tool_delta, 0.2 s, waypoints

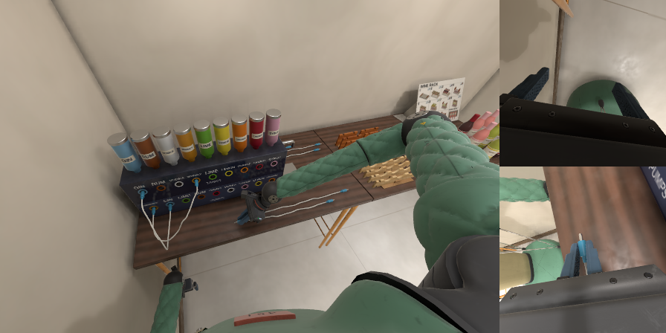R -39 772 409, -62 76 -17, -20 5 98, 12. L -341 1186 217, 0 100 0, 96 0 28, 110. Base. Camera 1616, 0 72 69, 100 0 0

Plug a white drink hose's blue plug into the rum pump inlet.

R518508496498503515488 L500500501500500500500 B500500500
